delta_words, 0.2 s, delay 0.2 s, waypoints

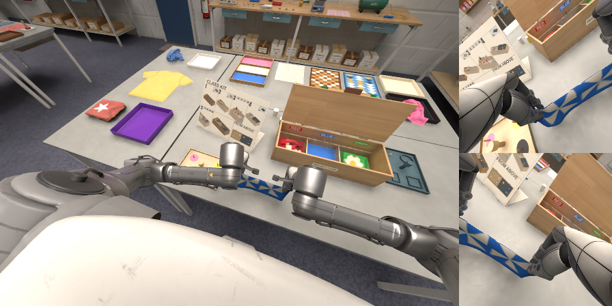R 236 617 259, -7 98 -16, 36 17 92, 0, tips 16 39 135, 19 54 135, 7 54 137, -11 51 132. L 48 618 334, -6 99 -16, -36 -17 -92, 0, tips 17 -42 135, 25 -56 136, 6 -54 137, -11 -51 132. Base. Head 20 54. Camera 741, 0 82 58, 100 0 0

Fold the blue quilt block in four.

R right 9 down 27 away 20 tipaway 1 tipright 1 open 1t503528489i502484494m499491495r500500500 L right 6 down 26 away 20 tipnear 1t503475489i496517493m500508496r500500500 B500501500 E500499
